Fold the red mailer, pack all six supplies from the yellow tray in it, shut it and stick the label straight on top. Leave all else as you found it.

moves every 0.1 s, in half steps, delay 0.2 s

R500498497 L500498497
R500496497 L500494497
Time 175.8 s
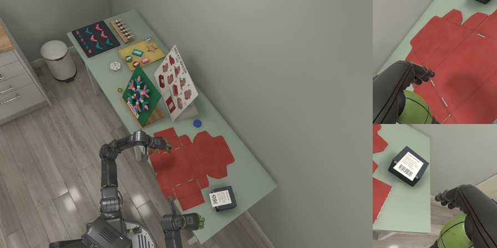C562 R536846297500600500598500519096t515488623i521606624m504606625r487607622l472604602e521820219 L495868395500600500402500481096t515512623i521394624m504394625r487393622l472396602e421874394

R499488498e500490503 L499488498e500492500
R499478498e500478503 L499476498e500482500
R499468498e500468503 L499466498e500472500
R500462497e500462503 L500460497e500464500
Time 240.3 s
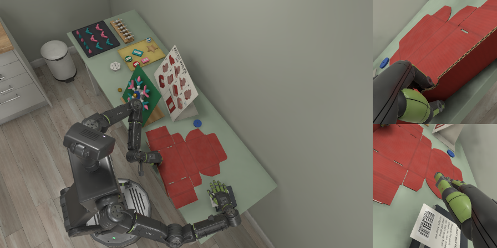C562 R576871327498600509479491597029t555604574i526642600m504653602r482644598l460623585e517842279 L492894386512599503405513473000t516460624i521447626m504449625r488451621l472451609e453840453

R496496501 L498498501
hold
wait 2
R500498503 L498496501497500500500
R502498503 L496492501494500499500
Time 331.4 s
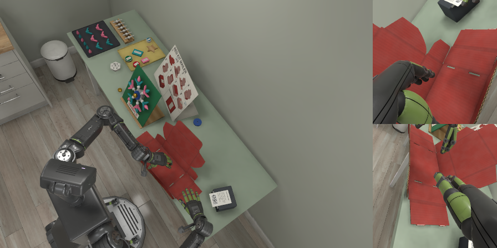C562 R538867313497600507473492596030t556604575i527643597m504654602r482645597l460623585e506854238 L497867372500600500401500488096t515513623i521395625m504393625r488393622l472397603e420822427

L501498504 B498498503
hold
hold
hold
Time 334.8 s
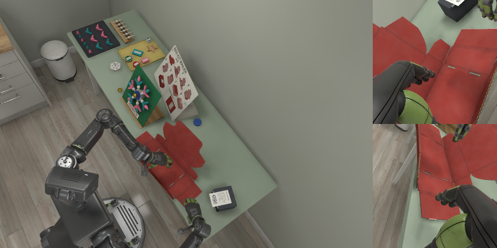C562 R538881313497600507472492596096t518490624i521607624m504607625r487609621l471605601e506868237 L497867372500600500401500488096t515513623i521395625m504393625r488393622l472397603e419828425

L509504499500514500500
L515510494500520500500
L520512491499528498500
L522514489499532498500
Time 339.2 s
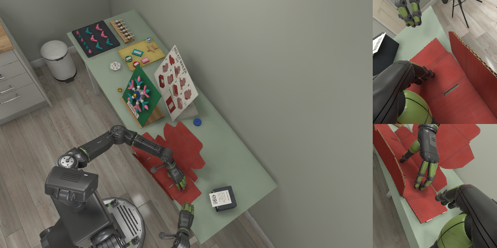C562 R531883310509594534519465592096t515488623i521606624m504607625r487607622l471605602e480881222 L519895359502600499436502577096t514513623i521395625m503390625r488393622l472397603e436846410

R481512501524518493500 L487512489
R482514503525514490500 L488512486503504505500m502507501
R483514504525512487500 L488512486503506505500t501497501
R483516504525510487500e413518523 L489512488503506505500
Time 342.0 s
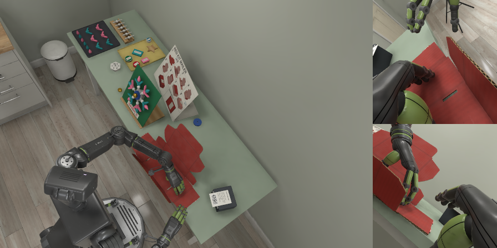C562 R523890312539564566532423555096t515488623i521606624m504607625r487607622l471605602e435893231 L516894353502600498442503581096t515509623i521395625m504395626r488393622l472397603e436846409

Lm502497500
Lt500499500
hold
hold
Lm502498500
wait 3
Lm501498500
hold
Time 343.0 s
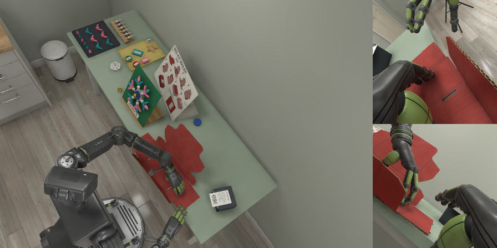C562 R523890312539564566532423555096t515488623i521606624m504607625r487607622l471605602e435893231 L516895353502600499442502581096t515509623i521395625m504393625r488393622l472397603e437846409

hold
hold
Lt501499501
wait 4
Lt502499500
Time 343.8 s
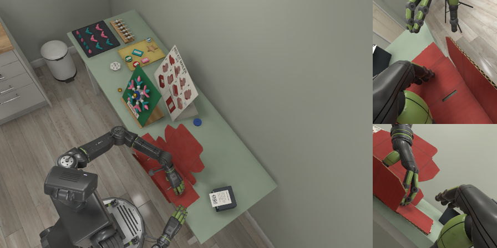C562 R523890312539564566532423555096t515488623i521606624m504607625r487607622l471605602e435893231 L516895353502600499442502581096t515509623i521395625m504394625r488393622l472397603e437846409

Lm501498501
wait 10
L494508499502498506500
L492502499502494506500
L487496499503492505500
L483488500502492503500t500501500e493482515
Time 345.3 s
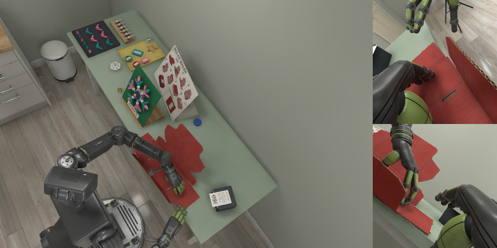C562 R523890312539564566532423555096t515488623i521606624m504607625r487607622l471605602e435893231 L516895353501600498442502581096t516509623i521395625m504393625r488393622l472397603e437846409

L470486496501494502500t499503500
L460488492t498504500m500502500
L454494486500498500500m499502500
L455496485
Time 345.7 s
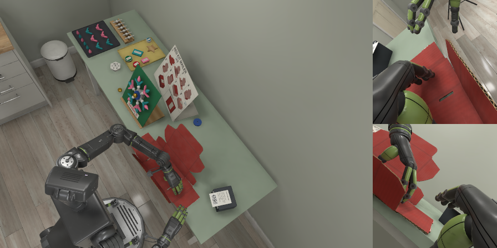C562 R524891312539564566533423555096t515488623i521606624m504607625r487607622l471605602e435893230 L512893353500600499437500578096t516510623i521395625m505391626r488393622l472397603e435844412

L464498484
L472498485
L476498487
L479498488
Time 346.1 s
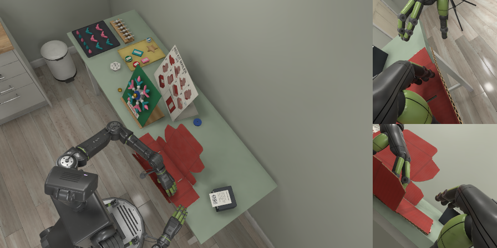C562 R523890312539564566532423555096t515488623i521606624m504607625r487607622l471605602e435893230 L504892349500600499436500577096t515512623i521395625m504393626r488393622l472397603e430844415

L482498488
L483498490t501500500
L483498490
L487498492
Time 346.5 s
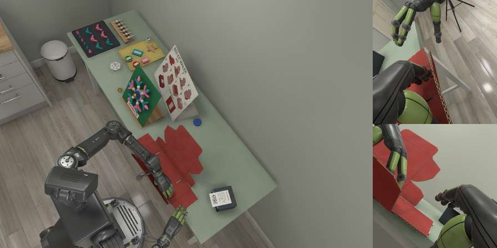C562 R524890312539564566532423555096t515488623i521606624m504607625r487607622l471605602e435893230 L499892347500600499436500577096t514512623i521395625m504393626r488393622l472397603e429844416

Lt502500500
L497500500
hold
Lt500499500
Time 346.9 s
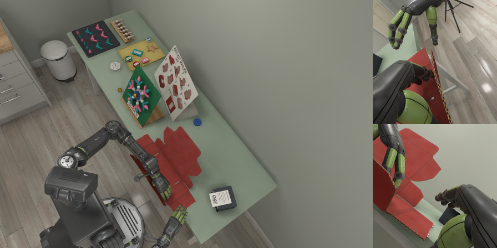C562 R523890312539564566532423555096t515488623i521606624m504607625r487607622l471605602e435893230 L497892345500600499436500577096t515513623i521395625m504393626r488393622l472397603e428844417

L498498501
R497500502 L502494503503502500500
R496502505 L509490509504504502500
R497504510500498500500 L518488512505506504500
R496504512 L526488516505506504500
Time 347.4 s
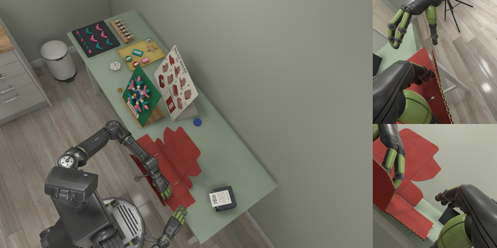C562 R523891312539564566532423555096t515488623i521606624m504607625r487607622l471605602e435893231 L497892346499600500437499578096t515512623i521395625m504393626r488393622l472397603e429844417

R496504515500498500500 L533494518504506502500
R494506516 L536498519
R494506516500498500500 L537500521e518492487
R493506515 L537502521500500500500
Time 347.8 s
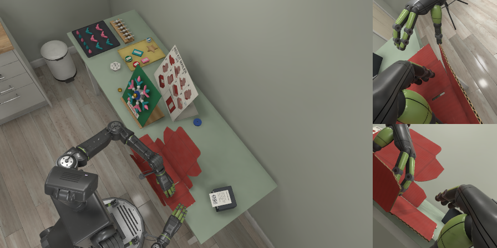C562 R523892315538564567532423556096t515488623i521606624m504607625r487607622l471605602e435894232 L503890349497600504440495580096t515512623i521395625m504393626r488393622l472397603e433842414

R499504516 L530506518
R506502518 L519510513
R508498521 L510510507
R509498523 L502512503
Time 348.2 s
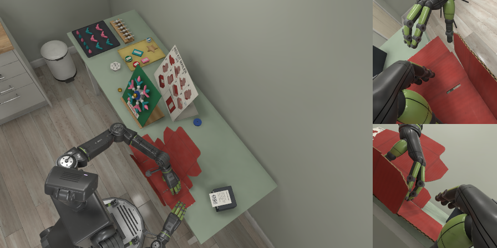C562 R522894318537564567531423556096t515488623i521606624m504607625r487607622l471605602e436895234 L511892353496600504441495580096t515512623i521395625m504393626r488393622l472397603e436841411

R509498526 L497516500
R507498524 L496520501
R506498518 L496522501m500499500
R506500513e515500497 L497524500
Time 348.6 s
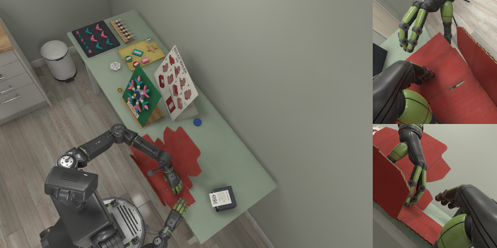C562 R525894323537564567531423556096t515488623i521606624m504607625r487607622l471605602e439896237 L513894354497600503441496580096t515512623i521395625m504394625r488393622l472397603e437843410

R506498508
Rt500503501 L497522502
hold
Rt500505501 Lm499497502
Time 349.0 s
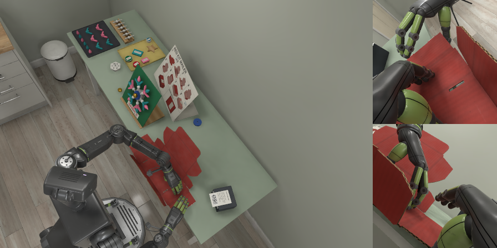C562 R525894326537564567531423556096t515485622i521606624m504607625r487607622l471605602e442897238 L513894353500600501440499580096t515512623i521395625m504395624r488393622l472397603e436844411

Rt500505501 Lm499497502
Rt500505501
Rt500503501 Lm499496502
hold
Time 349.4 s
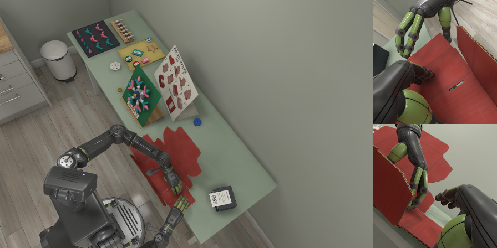C562 R526894326537564567531423556096t515488623i521606624m504607625r487607622l471605602e442897238 L513894354500600501441499580096t515512623i521395625m505395625r488393622l472397603e436844411

R503498500500498500500 Lm498496501
R503496500
R503492500500498500500
R504486499500496500500 Lm498495501
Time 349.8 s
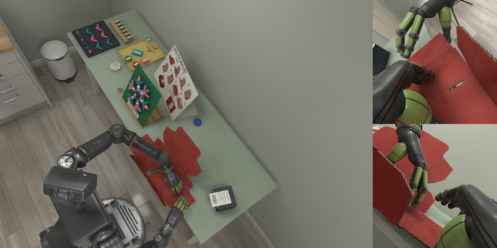C562 R525893326537564567531423556096t515488623i521606624m504607625r487607622l471605602e442897238 L513894354500600501441499580096t515512623i521395625m505395626r488393622l472397603e435844411

R504482499
R503482498500496500500t500503500
R502482496500496500500t500503500
R503482498500496500500t500503500
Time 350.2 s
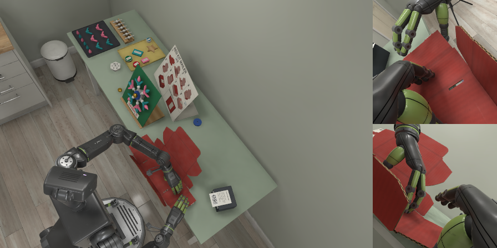C562 R526891326536564568530423557096t515488623i521606624m504607625r487607622l471605602e444897237 L513894354500600501441500580096t515512623i521395625m504393625r488393622l472397603e435844411

R503482498500496500500t499503501
R503482500500496500500 Lm499497500
R500480503500496500500 Lm499498500
R498480504500494500500 Lm500500501
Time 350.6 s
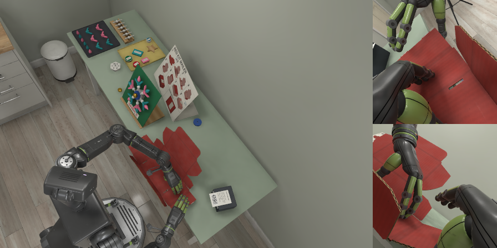C562 R526887325534564569528423557096t516490623i521606624m504607625r487607622l471605602e447896236 L513894354500600501441500580096t515512623i521395625m503392625r488393622l472397603e435844411

R497480502500494500500
R497480502500494500500 Lm500501501
R498480504498494501500 Lm500502501
R498480504498494501500 Lm500502502
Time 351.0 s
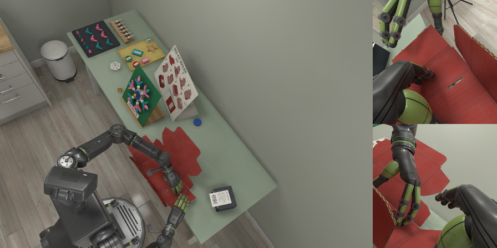C562 R525883326531564570526423558096t515489623i521606624m504607625r487607622l471605602e449896235 L513894354500600501440500580096t515512623i521395625m503391625r488393622l472397603e435844411

R499482506500496500500t499503500 Lm501503502
R499486506500496500500
R501492504 Lm501504502
R500496503
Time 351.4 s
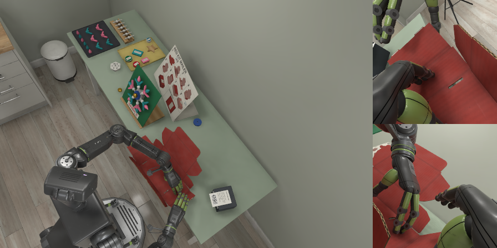C562 R524880326528564572524423559096t516489623i521606624m504607625r487607622l471605602e453895234 L513894354500600501440499580096t515512623i521395625m503391625r488393622l472397603e436844411

Lm501505502
Lm501505503
Lm501506503
Rt500502501
hold
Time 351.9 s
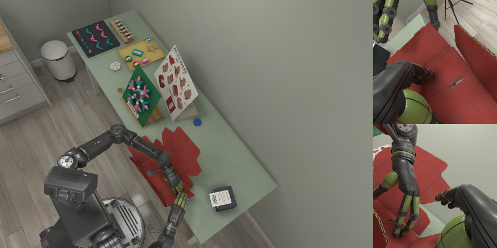C562 R524879327528564572523423560096t515490622i521606624m504607625r487607622l471605602e454895234 L513894354500600501440500580096t515512623i521395625m504391625r488393622l472397603e436844411

Rt501502501 Lm501506502
Lm501507502
hold
R501498502t501504501
Rt501503501 Lm501507502
hold
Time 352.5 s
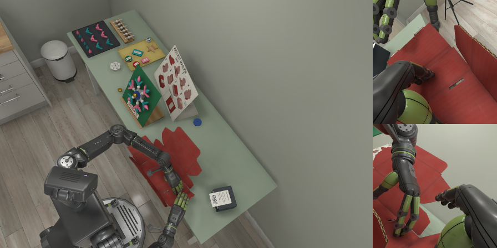C562 R524879327527564572523423560096t515489623i521606624m504607625r487607622l471605602e454895234 L514894353500600501440500580096t515512623i521395625m504392625r488393622l472397603e436844411

hold
Lm501508503
hold
Rt499503500
hold
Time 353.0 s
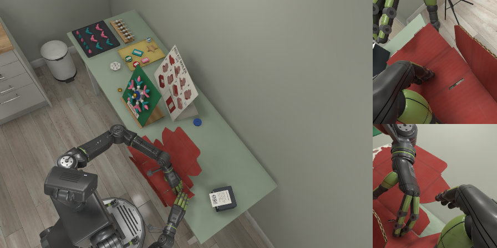C562 R524879327527564572523423560096t516489623i521606624m504607625r487607622l471605602e454895234 L514894353500600501440500580096t515512623i521395625m504392625r488393622l472397603e436844411

hold
Lm501509502
hold
hold
hold
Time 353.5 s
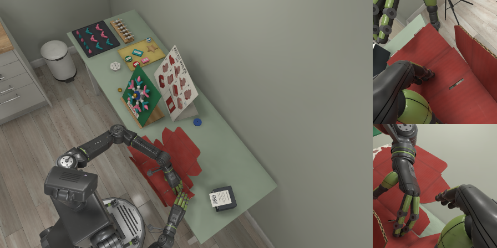C562 R524879327527564572523423560096t515491622i521606624m504607625r487607622l471605602e454895234 L514894353500600501440500580096t515512623i521395625m504393625r488393622l472397603e436844411

hold
hold
Lm502509503
hold
Rt500502501
Lm502510502
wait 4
Lm501510503
hold
hold
hold
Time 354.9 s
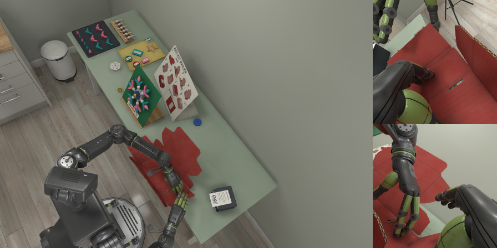C562 R524879327527564572523423560096t515489623i521606624m504607625r487607622l471605602e454895234 L514894353500600501440500580096t515512623i521395625m504393625r488393622l472397603e436844411

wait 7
Lm502511502
hold
hold
hold
hold
R498494504500498500500e502502506
R495488506500496500500
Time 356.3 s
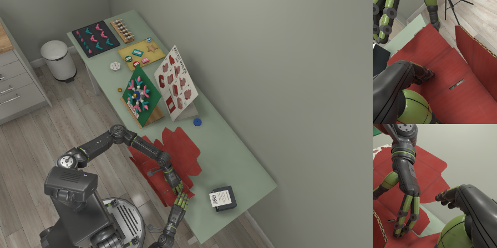C562 R524879327527564572523423560096t516490623i521606624m504607625r487607622l471605602e454895234 L514894353500600501440500580096t515512623i521395625m504394625r488393622l472397603e436844411

R491482511500492500500t499502500
R489480515500490500500
R487480516500490500500
R486482518500492500500t501503501
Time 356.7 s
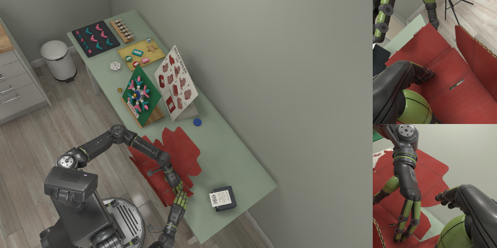C562 R523876328524564573521423561096t515490623i521606624m504607625r487607622l471605602e455895235 L514894353500600501440500580096t515512623i521395625m504394625r488393622l472397603e436844411

R484482519500492500500
R485484520500490500500 Lm501510503
R485486520500490500500t503504501
R486488518500492500500t503503501
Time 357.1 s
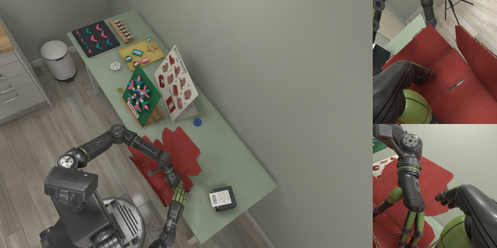C562 R520873332520564574516423562096t513489622i521606624m504607625r487607622l471605602e460895236 L514894353500600501440500580096t515512623i521395625m504394625r488393622l472397603e436844411

R484492519500494500500
R485496520500494500500t503502501
R485496520500494500500t504502501
R484498519500494500500
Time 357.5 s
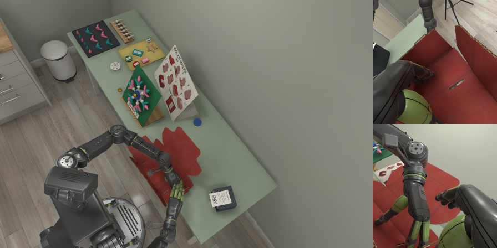C562 R517871336515564575512423563096t514490623i521606624m504607625r487607622l471605602e463895237 L514894353500600501440500580096t515512623i521395625m504394625r488393622l472397603e436844411

R486500515500496500500
R488500514501496502500
Rt506504501 Lm500510502
hold
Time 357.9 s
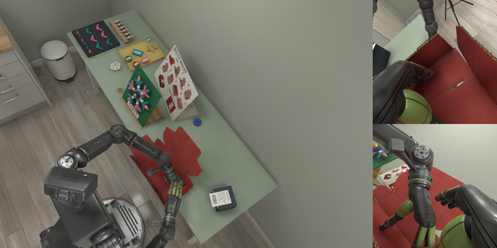C562 R514871339513564576509423563096t513488622i521606624m504607625r487607622l471605602e465895239 L513894354501600501440500580096t515512623i521395625m505395626r488393622l472397603e435844411

Rt507504501 Lm500508501
Rt507503501
Rt507503501 Lm499507501
Lm499505501
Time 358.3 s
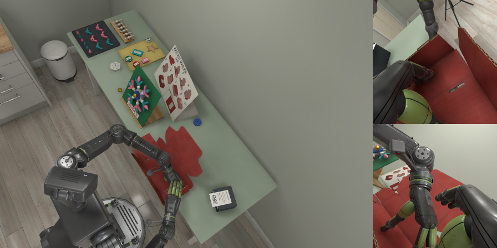C562 R514871339512564576509423564096t514489623i521606624m504607625r487607622l471605602e465895239 L513894354501600500440500580096t515512623i521395625m505397626r488393622l472397603e435844411

Rt507503500 Lm499504501
Lm500504502
Rt507503501 Lm500503502
Rt508502501
Rt507503501 Lm499502502
hold
